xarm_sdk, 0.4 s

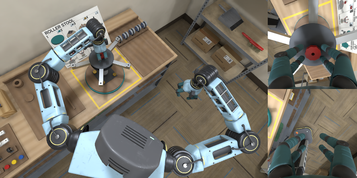R 404 -270 1126, 0 -1 -100, -12 -99 1, 36, tips 19 -26 131, 19 26 131, -19 26 131, -19 -26 131. L 551 232 1083, 1 1 -100, 84 54 1, 44, tips 19 30 131, 19 -30 131, -19 -30 131, -19 30 131. Base. Camera 83 10 1861, 36 -1 -93, 19 -98 9
right.set_servo_cartesian([404.0, -270.3, 1126.2, 179.6, 0.0, -6.7])
right.set_gripper_position(277)
right.move_thumb(18.5, -26.1, 131.1)
right.move_index(18.6, 26.5, 130.7)
right.move_middle(-18.6, 26.3, 131.2)
right.move_ring(-18.6, -26.3, 131.0)
left.set_servo_cartesian([551.2, 232.1, 1082.8, 179.4, -0.2, 122.4])
left.set_gripper_position(336)
left.move_thumb(19.1, 30.0, 131.1)
left.move_index(18.6, -30.3, 131.0)
left.move_middle(-18.6, -30.0, 131.3)
left.move_ring(-18.6, 29.9, 131.4)
base.move(0.0, 0.0, 0.0)

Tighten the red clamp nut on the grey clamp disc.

right.set_servo_cartesian([404.0, -270.2, 1126.3, 179.6, 0.0, -6.7])
right.set_gripper_position(275)
right.move_index(18.6, 26.9, 130.6)
left.set_servo_cartesian([551.7, 231.8, 1082.8, 179.9, 0.0, 186.6])
left.set_gripper_position(257)
left.move_thumb(18.1, 22.0, 131.1)
left.move_index(18.6, -22.3, 131.0)
left.move_middle(-18.6, -21.0, 131.3)
left.move_ring(-18.6, 20.9, 131.4)
